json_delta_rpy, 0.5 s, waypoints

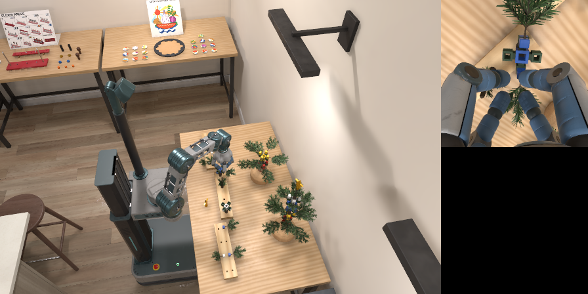R 436 98 157, 0 1 -100, 100 8 0, 23, tips 0 -21 157, 21 0 157, 0 21 158, -21 0 158. Base. Camera 303 -984 1665, 7 63 -77, 99 -12 -1

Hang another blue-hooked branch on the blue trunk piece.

{"arm": {"position": {"x": -13.1, "y": -202.3, "z": 11.4}, "rotation": {"roll": -0.4, "pitch": -0.1, "yaw": 18.7}, "thumb": {"thumb_x": 0.0, "thumb_y": -0.1, "thumb_z": 0.0}, "index": {"index_x": 0.1, "index_y": 0.0, "index_z": 0.0}, "middle": {"middle_x": 0.0, "middle_y": -0.1, "middle_z": 0.0}, "ring": {"ring_x": 0.1, "ring_y": 0.0, "ring_z": 0.0}}}
